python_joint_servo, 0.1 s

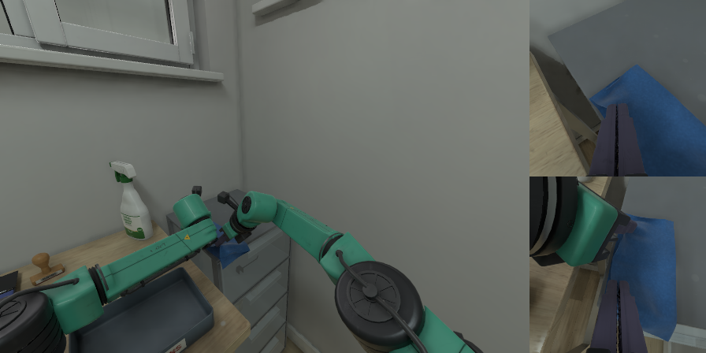R joints 97 -6 -120 23 -36 48 -36, 659 127 928, 41 53 -74, 79 -61 0, 2. L joints 87 30 -89 71 46 -65 -115, 727 204 928, 70 17 -69, 24 -97 0, 1. Torso joints 649. Camera 148 -1 1323, 94 -2 -34, -2 -100 0
right.servo_j([1.696, -0.113, -2.092, 0.400, -0.631, 0.844, -0.621])
right.gripper.move(0.002)
left.servo_j([1.513, 0.517, -1.545, 1.234, 0.808, -1.128, -2.009])
left.gripper.move(0.001)
torso.move(0.649)

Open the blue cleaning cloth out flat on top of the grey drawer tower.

right.gripper.move(0.000)
left.gripper.move(0.000)
